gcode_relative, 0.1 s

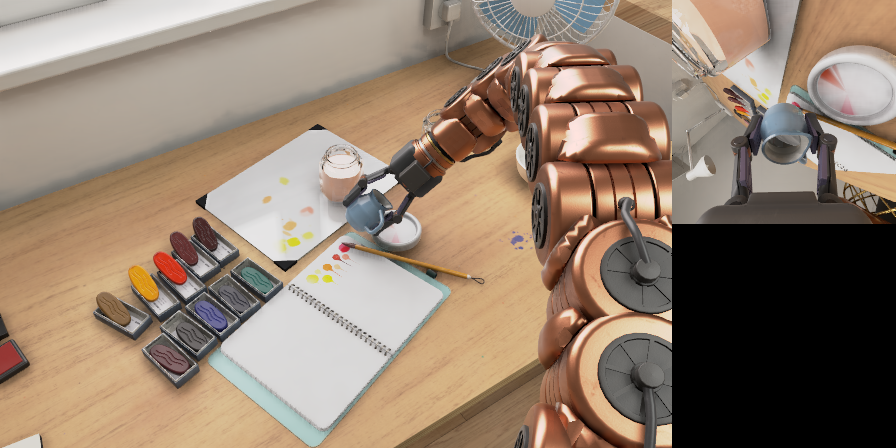R 627 -228 63, 22 69 -69, -70 -38 -60, 52. Camera 62 164 746, 60 -36 -72, -52 -85 -1

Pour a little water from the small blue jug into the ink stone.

G91 G1 X0.1 Y-0.9 Z0.2 A0.8 B-0.5 C0.0 S43.1
